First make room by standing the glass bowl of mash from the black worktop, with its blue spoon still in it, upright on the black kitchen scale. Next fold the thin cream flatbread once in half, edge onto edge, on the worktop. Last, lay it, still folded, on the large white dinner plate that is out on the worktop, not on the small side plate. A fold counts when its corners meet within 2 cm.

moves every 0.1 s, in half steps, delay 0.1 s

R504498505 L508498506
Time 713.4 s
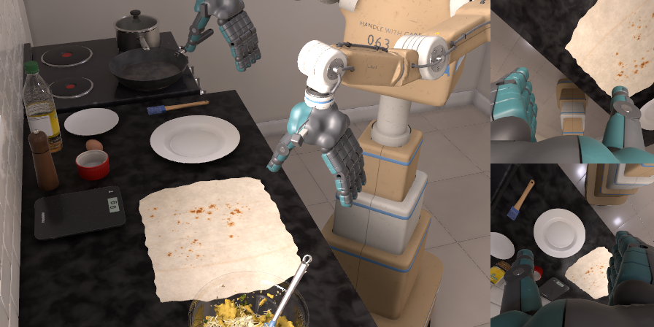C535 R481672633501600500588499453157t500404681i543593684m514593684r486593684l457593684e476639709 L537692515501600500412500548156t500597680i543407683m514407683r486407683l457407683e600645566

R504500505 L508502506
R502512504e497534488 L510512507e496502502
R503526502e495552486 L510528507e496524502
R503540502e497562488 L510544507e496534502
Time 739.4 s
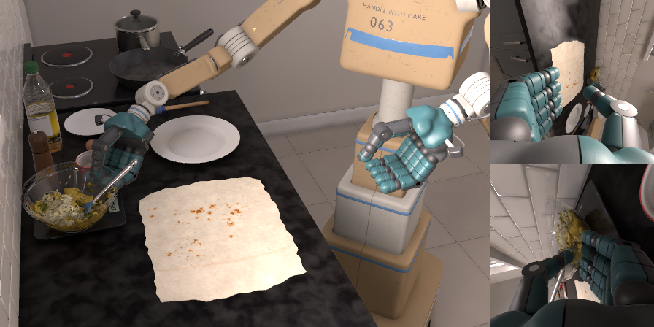C535 R405723561456538419519592533014t500488679i543528684m514528684r486528684l457528684e494685671 L572689520419557483444418489046t500537680i543465683m514465683r486465683l457465683e671702579

hold
hold
Rt500518492
hold
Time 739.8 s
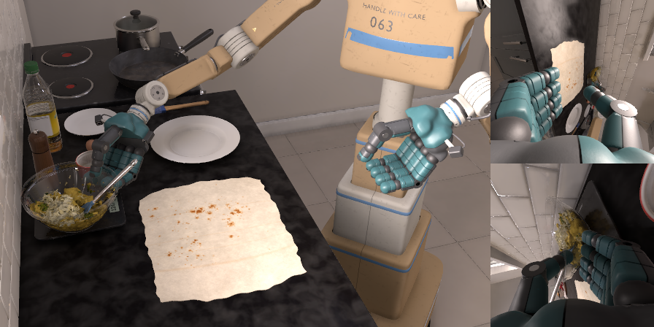C535 R405723561456538419519592533014t500488679i543528684m514528684r486528684l457528684e494685671 L572689520419557483444418489046t500537680i543465683m514465683r486465683l457465683e671702579

hold
hold
hold
hold
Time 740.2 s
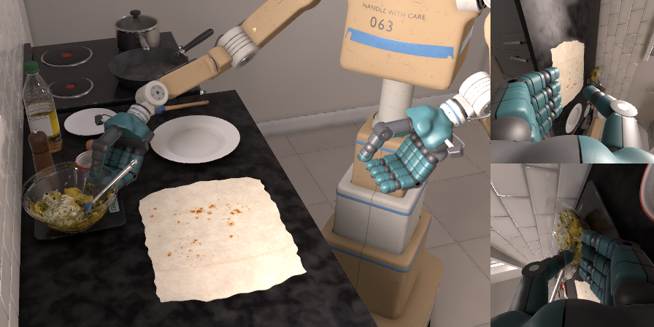C535 R405723561456538419519592533014t500488679i543528684m514528684r486528684l457528684e494685671 L572689520419557483444418489046t500537680i543465683m514465683r486465683l457465683e671702579

hold
hold
hold
hold
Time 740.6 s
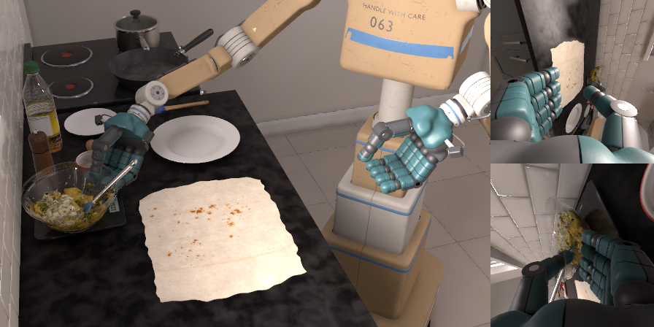C535 R405723561456538419519592533014t500488679i543528684m514528684r486528684l457528684e494685671 L572689520419557483444418489046t500537680i543465683m514465683r486465683l457465683e671702579

hold
hold
hold
hold
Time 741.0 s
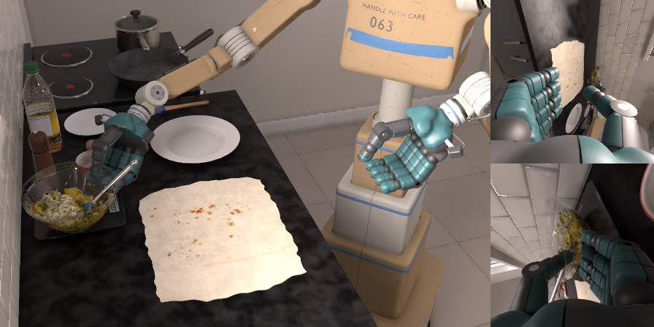C535 R405723561456538419519592533014t500488679i543528684m514528684r486528684l457528684e494685671 L572689520419557483444418489046t500537680i543465683m514465683r486465683l457465683e671702579

hold
hold
hold
hold
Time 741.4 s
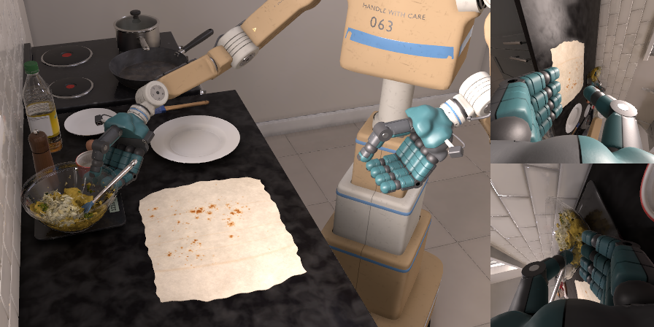C535 R405723561456538419519592533014t500488679i543528684m514528684r486528684l457528684e494685671 L572689520419557483444418489046t500537680i543465683m514465683r486465683l457465683e671702579

hold
hold
hold
hold
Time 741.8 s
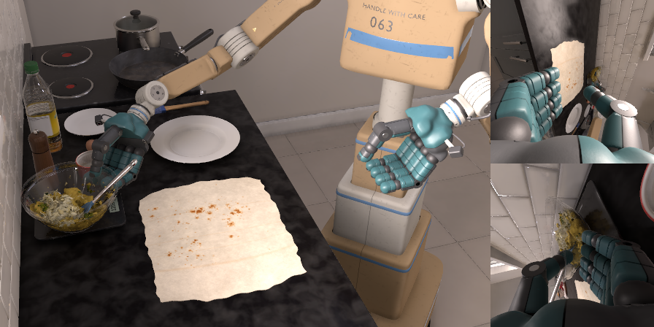C535 R405723561456538419519592533014t500488679i543528684m514528684r486528684l457528684e494685671 L572689520419557483444418489046t500537680i543465683m514465683r486465683l457465683e671702579

hold
hold
hold
R510500500503498500500t500513494i500490497m500489496r500489496l500490497
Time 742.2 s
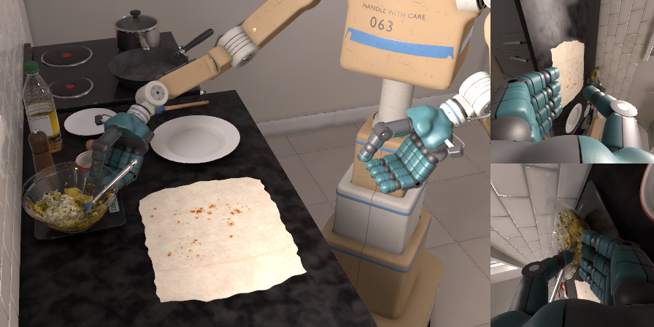C535 R405723561456538419519592533014t500488679i543528684m514528684r486528684l457528684e494685671 L572689520419557483444418489046t500537680i543465683m514465683r486465683l457465683e671702579

Rt500504498i500497499m500496499r500496499l500497499
Rt500499500i500501500m500501500r500501500l500501500
Rt500499500i500502500m500502500r500502500l500502500
R512502504497500500500t500498500i500502500m500502500r500502500l500502500
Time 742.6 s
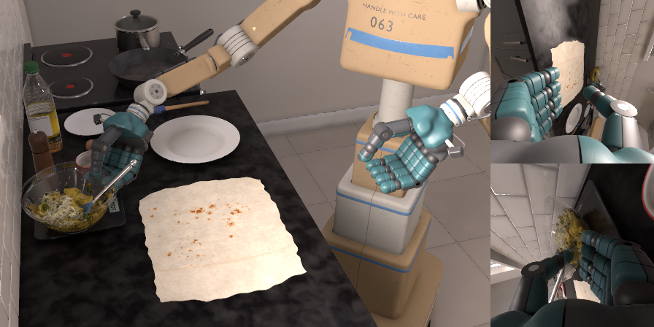C535 R405723560457541420520591536016t500487679i543529684m514529684r486529684l457529684e494684670 L572689520419557483444418489046t500537680i543465683m514465683r486465683l457465683e671702579

Rt500498500i500502500m500503500r500503500l500502500
R509502504t500492500i500505500m500505500r500505500l500505500
Rt500479500i500509500m500511500r500510500l500509500
Rt500475500i500510499m500514499r500511499l500510499
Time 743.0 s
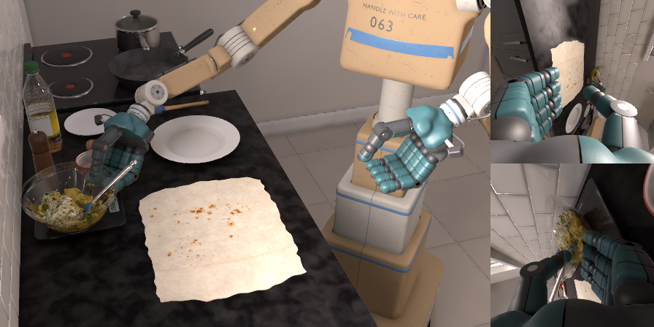C535 R405723560457539419520592534023t500484679i543532684m514532684r486532684l457532684e494684670 L572689520419557483444418489046t500537680i543465683m514465683r486465683l457465683e671702579

Rt500481500i500506499m500507499r500506499l500506499
Rt500489501i500501500m500502500r500501500l500501500
Ri500497500m500498500r500497500l500497500
Ri500495500m500496500r500495500l500495500
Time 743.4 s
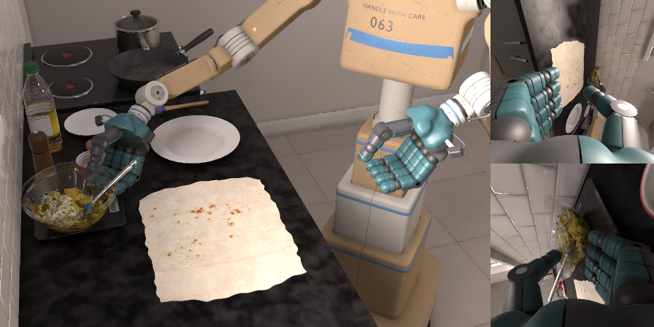C535 R405723560457540419520592534052t500464680i543541683m514541683r486541683l457541683e494685670 L572689520419557483444418489046t500537680i543465683m514465683r486465683l457465683e671702579

Rt500499500i500495500m500496500r500495500l500495500
Rm500496500
hold
hold
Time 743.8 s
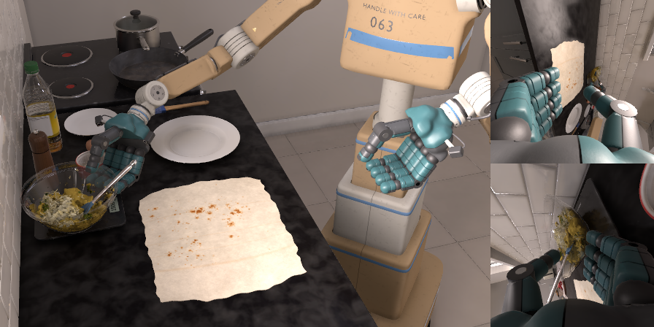C535 R405724560457540419520592534049t500462680i543537683m514537683r486537683l457537683e494685670 L572689520419557483444418489046t500537680i543465683m514465683r486465683l457465683e671702579

hold
hold
R506494502
R510492500
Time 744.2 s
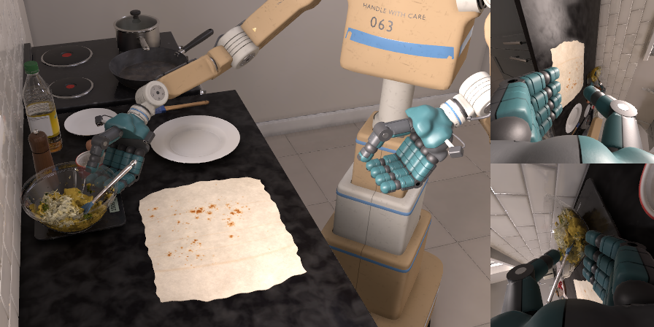C535 R405724560457540419520592534048t500462680i543536683m514536683r486536683l457536683e494685670 L572689520419557483444418489046t500537680i543465683m514465683r486465683l457465683e671702579

hold
R509492501
hold
hold
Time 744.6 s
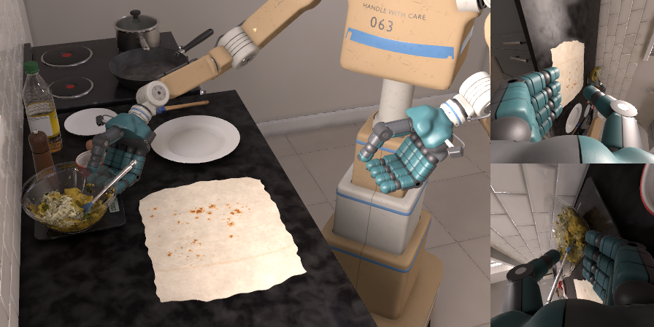C535 R406723560457540419520592535048t500462680i543536683m514536683r486536683l457536683e495685671 L572689520419557483444418489046t500537680i543465683m514465683r486465683l457465683e671702579

hold
hold
hold
hold
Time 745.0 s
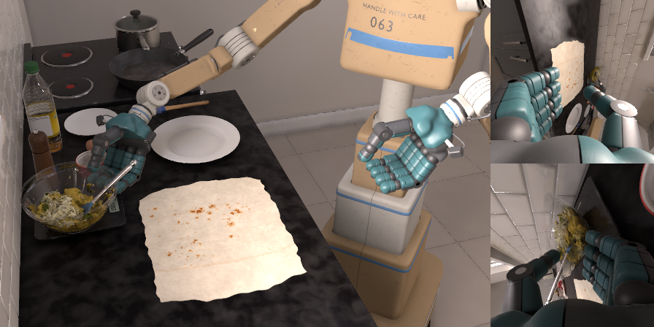C535 R406723560457540419520592535048t500462680i543536683m514536683r486536683l457536683e495685671 L572689520419557483444418489046t500537680i543465683m514465683r486465683l457465683e671702579

hold
hold
hold
R507490507
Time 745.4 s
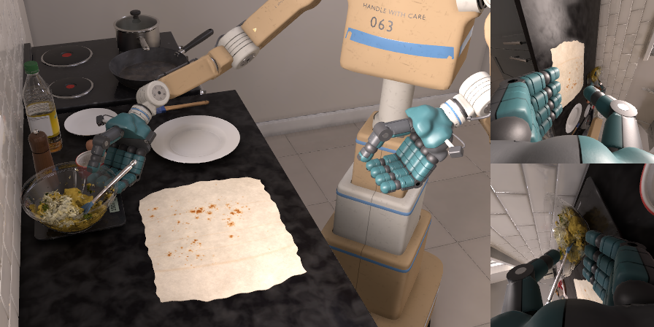C535 R406723560457540419520592534048t500462680i543536683m514536683r486536683l457536683e495685671 L572689520419557483444418489046t500537680i543465683m514465683r486465683l457465683e671702579

R509486511
R513480519
R519474528500500503500
R524466539503498507500
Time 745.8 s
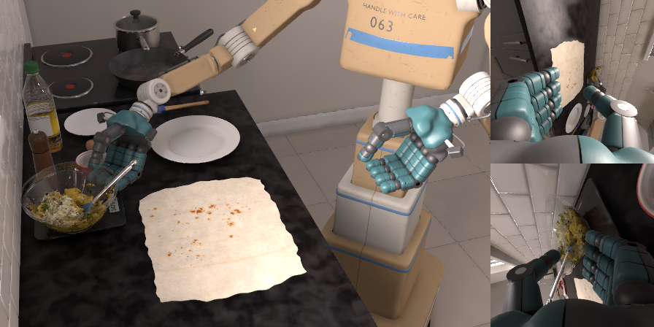C535 R407722562457540419520592535048t500462680i543536683m514536683r486536683l457536683e494686674 L571689520419557483444418489046t500537680i543465683m514465683r486465683l457465683e671702579

R529458548506496509500
R541454556513490517500
R554456559518484526500 L504498501
R570466543530476534500 L502508501
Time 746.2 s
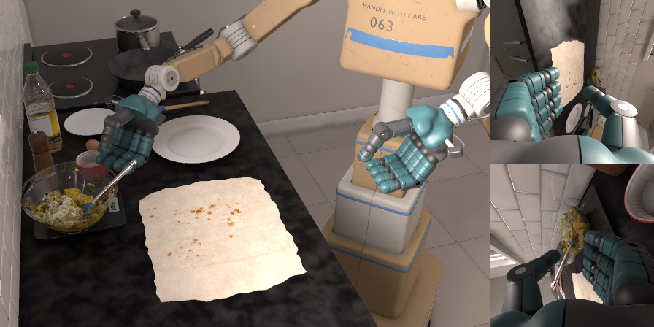C535 R414713573456541420508590542048t500462680i543536683m514536683r486536683l457536683e494686695 L572689520419557484444418489046t500537680i543465683m514465683r486465683l457465683e671702579

R583478518541470539500 L500520503
R587492489550460543500 L496538502
R586502466559452545500 L493552503
R582506448560444543500 L490564503
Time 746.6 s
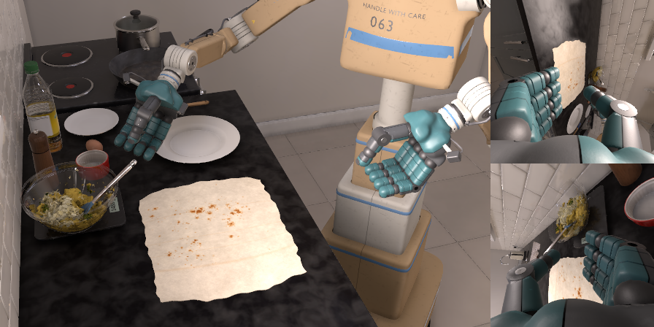C535 R429710576460551424477574563048t500462680i543536683m514536683r486536683l457536683e495686699 L571694521419557484444418489046t500537680i543465683m514465683r486465683l457465683e670704582

R579508438560440540500 L489566505
R577512435558434536500 L491566506
R578514433555430533500 L490566507
R581516435551428529500 L491568506501498498500
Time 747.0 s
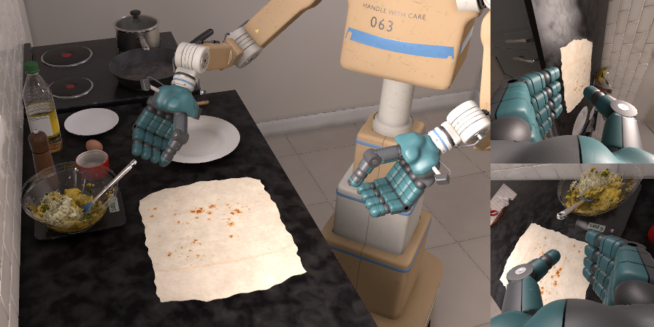C535 R445713564471572437431530565048t500462680i543536683m514536683r486536683l457536683e497690678 L568709521419557484444418489046t500537680i543465683m514465683r486465683l457465683e666709591

R583518436547426527500 L491566506
R585520440545422523500 L491568506
R585522443542420520500 L490566507
R585524450540418519500 L490562507
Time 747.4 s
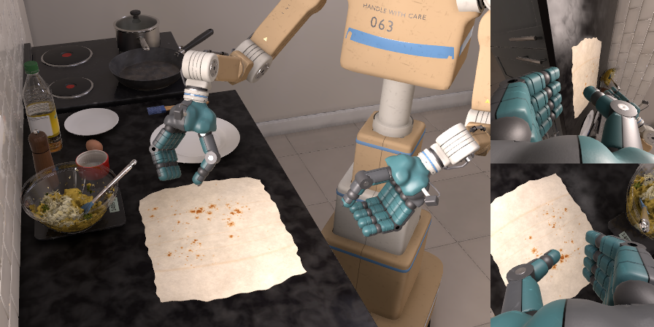C535 R462719551486588454402496522048t500462680i543536683m514536683r486536683l457536683e505688652 L565724522420557484444418488046t500537680i543465683m514465683r486465683l457465683e662712599

R585526458540418516500 L490558503
R584526462537418514500 L487550501
R583528466535416510500 L488544499
R580530474533418509500 L488538499
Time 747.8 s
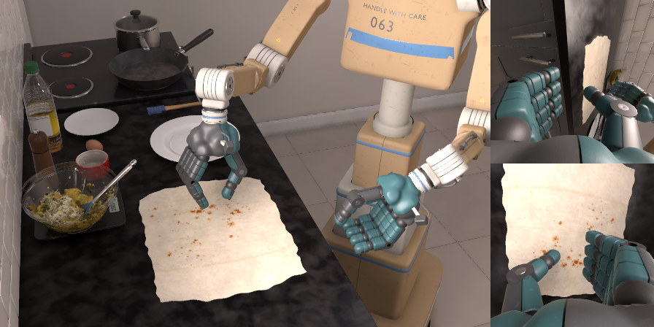C535 R482727540497598479414487451048t500462680i543536683m514536683r486536683l457536683e518678626 L562739522419557484444418488046t500537680i543465683m514465683r486465683l457465683e659713603

R573528481530426507500 L488532499
R556520491522444504500 L491522499
R537510497513462502500 L494512501
R518504503507482500500 L498504503
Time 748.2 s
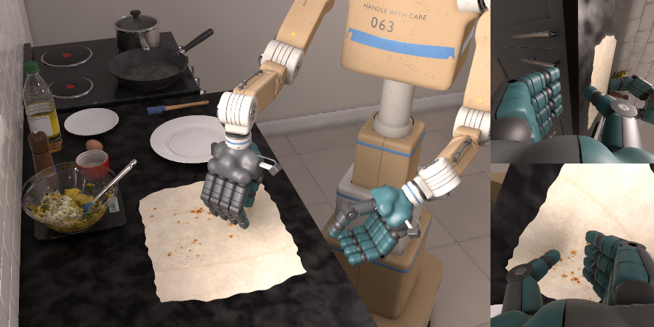C535 R496733536500600498448499415048t500462680i543536683m514536683r486536683l457536683e526670615 L559746521419557484444418488046t500537680i543465683m514465683r486465683l457465683e657713603

R506498505
hold
hold
hold
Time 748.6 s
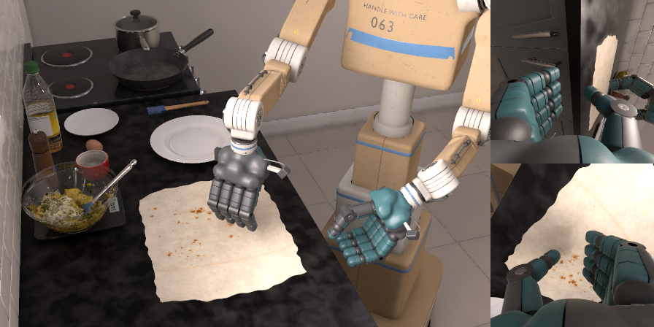C535 R497734536500600501452500412048t500462680i543536683m514536683r486536683l457536683e526668614 L559746522420557484444418488046t500537680i543465683m514465683r486465683l457465683e657713603

hold
hold
hold
hold
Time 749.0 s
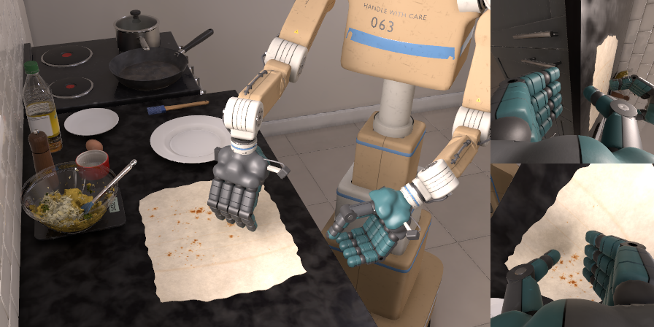C535 R497734536500600500452500412048t500462680i543536683m514536683r486536683l457536683e526668614 L559746522420557484444418488046t500537680i543465683m514465683r486465683l457465683e657713603

hold
hold
hold
R503500507
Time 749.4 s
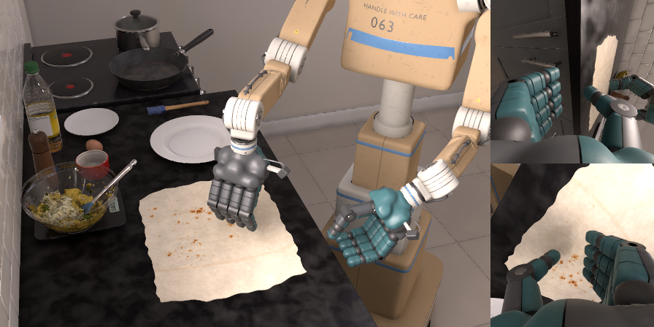C535 R497734536500600500452500412048t500462680i543536683m514536683r486536683l457536683e526668614 L559746522420557484444418488046t500537680i543465683m514465683r486465683l457465683e657713603

R501504506
R501512506
R503516507497498500500
R504522508
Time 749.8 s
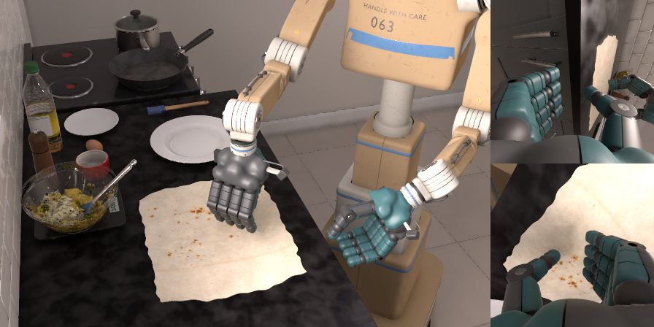C535 R497736536500600500452500412048t500462680i543536683m514536683r486536683l457536683e526668614 L559746522420557484444418488046t500537680i543465683m514465683r486465683l457465683e657713603

R503520507
R503514507 L502496501498500499500
R503508507
hold
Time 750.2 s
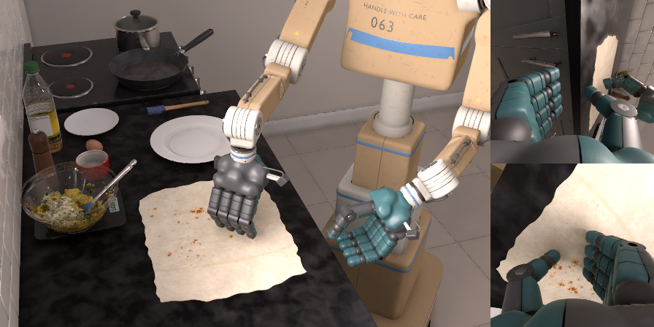C535 R497741536500600500453499412048t500462680i543536683m514536683r486536683l457536683e526670615 L559746522420557483444418488046t500537680i543465683m514465683r486465683l457465683e657713603

hold
hold
L500498503
hold
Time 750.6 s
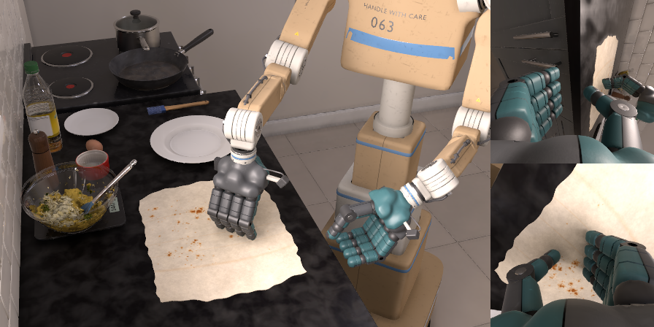C535 R497741536500600499453499412048t500462680i543536683m514536683r486536683l457536683e527670615 L559746521420558483444418489046t500537680i543465683m514465683r486465683l457465683e656713603

hold
R504498505
R504500505
R504502505
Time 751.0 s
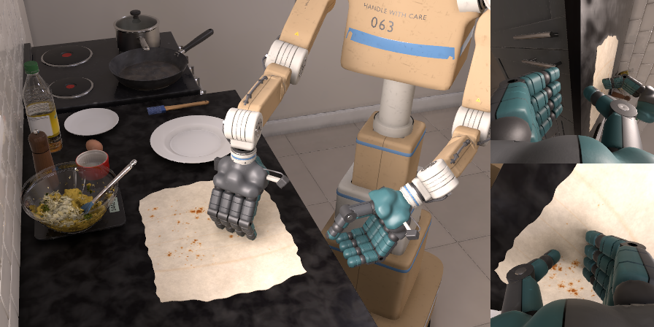C535 R497742536500600499453499412048t500462680i543536683m514536683r486536683l457536683e527670615 L559746522420558483444418489046t500537680i543465683m514465683r486465683l457465683e656713603

hold
R503502507
R501502506
hold
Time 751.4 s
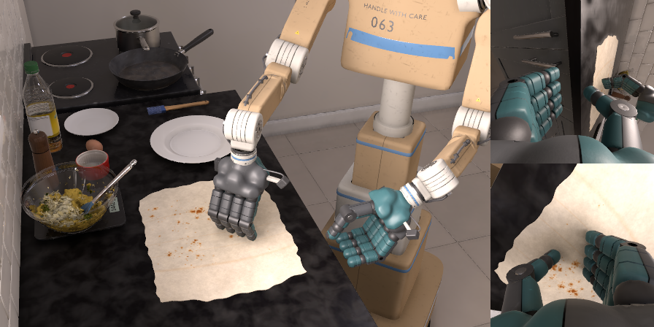C535 R497742536500600500453500412048t500462680i543536683m514536683r486536683l457536683e527669614 L559746522420558483444418489046t500537680i543465683m514465683r486465683l457465683e656713603

hold
R509502509
R516502512t500499501
R529502518
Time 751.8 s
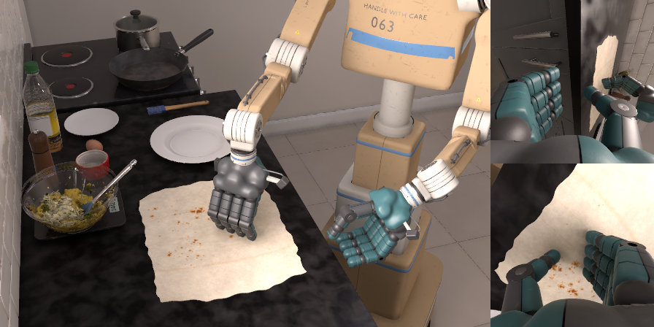C535 R498742536500600500453500412048t500462680i543536683m514536683r486536683l457536683e527671615 L559746521420558483444418488046t500537680i543465683m514465683r486465683l457465683e656713603

R538502525
R545504530
R548504529
R549504528
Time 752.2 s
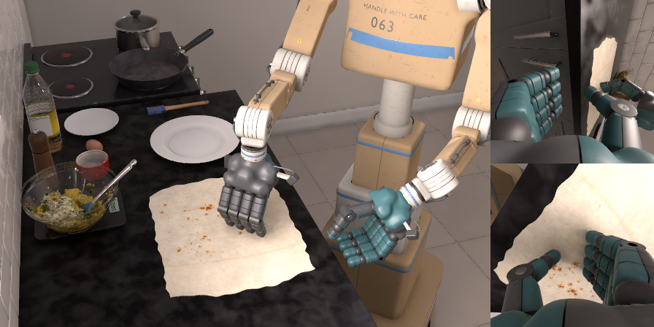C535 R505742541500600499453499412047t500463680i543536683m514536683r486536683l457536683e532682621 L559746522420558483444418489046t500537680i543465683m514465683r486465683l457465683e656713603

R549504528t500497500
R549504528
R549506528
R545504527t500497501
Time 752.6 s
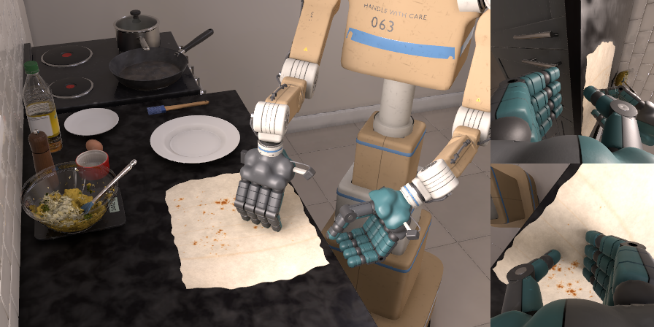C535 R515742545500600499453499412048t500462680i543536683m514536683r486536683l457536683e539689625 L559746522420558483444418489046t500537680i543465683m514465683r486465683l457465683e656713603

R541504525
R530504519
R522506514
hold
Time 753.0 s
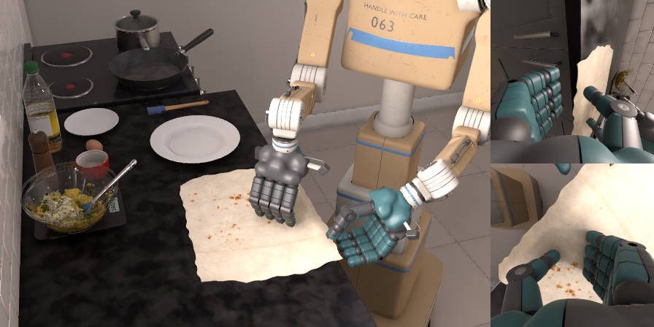C535 R522742549500600499453499412049t500461680i543536683m514536683r486536683l457536683e544693627 L559746522420557483444418489046t500537680i543465683m514465683r486465683l457465683e656713603

hold
R501504506
hold
hold
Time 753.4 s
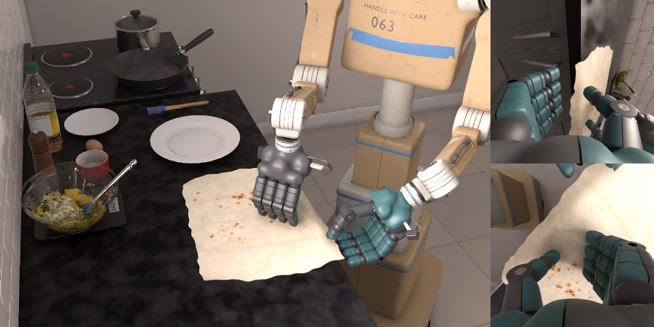C535 R523742549500600500453500412049t500461680i543536683m514536683r486536683l457536683e545693627 L559746521420558483444418489046t500537680i543465683m514465683r486465683l457465683e656713603

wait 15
R501504506498498499500
R501504506498496499500
R500504503499494502500
R500504503499494502500
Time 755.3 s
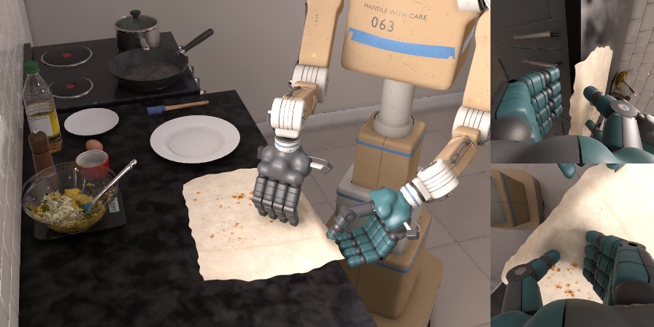C535 R524742549501600500454500411049t500461680i543536683m514536683r486536683l457536683e545693627 L559746522420558483444418488046t500537680i543465683m514465683r486465683l457465683e656713603

R500504503499494502500t500499501
hold
R499504504499498502500
hold
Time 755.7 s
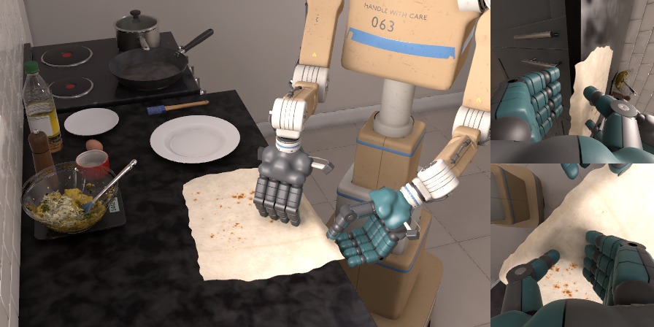C535 R524742549500600500458500409049t500461681i543536683m514536683r486536683l457536683e545693627 L559746522420558483444418488046t500537680i543465683m514465683r486465683l457465683e656713603

hold
R498506506497498500500
R498506506497496500500
R496506505499494502500
R495506506499490502500t500500499
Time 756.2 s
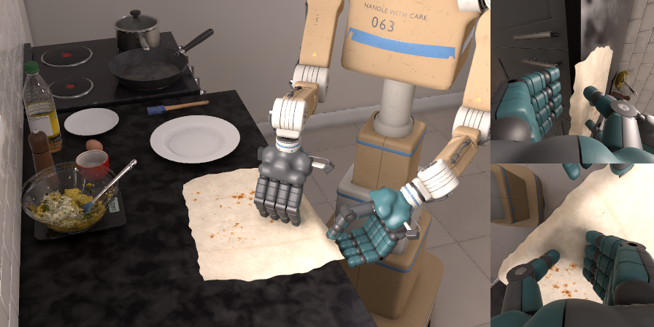C535 R524742549500600500460500409049t500461681i543536683m514536683r486536683l457536683e545693627 L559746522420557483444418488046t500537680i543465683m514465683r486465683l457465683e656713603

R495506506499490502500t500501500
R495506506497490500500
R496506505497492500500
hold
